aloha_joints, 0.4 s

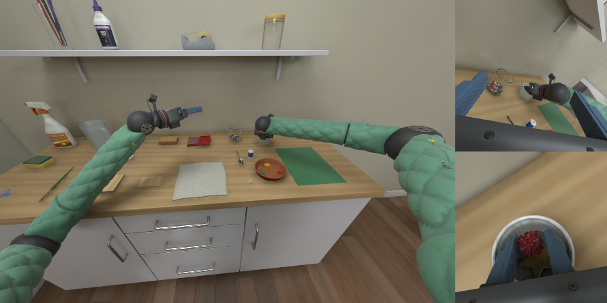R joints 90 45 -98 93 -138 72 85, 985 -318 945, 66 -31 -69, -43 -90 0, 35. L joints 47 39 -31 120 -122 42 35, 808 92 1177, 66 -75 -7, -65 -62 44, 110. Torso joints 629. Camera 153 -8 1407, 82 -7 -56, -9 -100 0
[0.812, 0.672, -0.544, 2.088, -2.137, 0.738, 0.619, 1.00, 1.565, 0.779, -1.717, 1.619, -2.413, 1.257, 1.492, 0.32, 0.629]

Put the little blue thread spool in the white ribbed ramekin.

[0.812, 0.672, -0.544, 2.089, -2.137, 0.738, 0.619, 1.00, 1.595, 0.794, -1.694, 1.660, -2.385, 1.290, 1.463, 0.32, 0.629]
